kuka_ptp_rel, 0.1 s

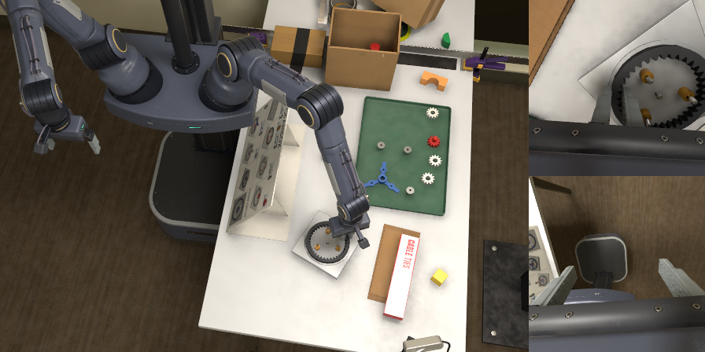R joints -14 11 5 95 -20 81 24, 409 -176 439, 0 0 -100, 0 -100 0, 110. L joints 40 55 -11 77 -8 35 -16, 415 546 37, 1 0 -100, 40 -91 0, 13. Torso joints 585. Base. Camera 1100 454 1792, -44 -9 -90, -13 99 -4

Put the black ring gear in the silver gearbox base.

L: PTP_REL {A1 -0.10, A2 0.13, A3 -0.08, A4 -0.16, A5 -0.02, A6 0.08, A7 0.11}
L: GRIP(23.3)
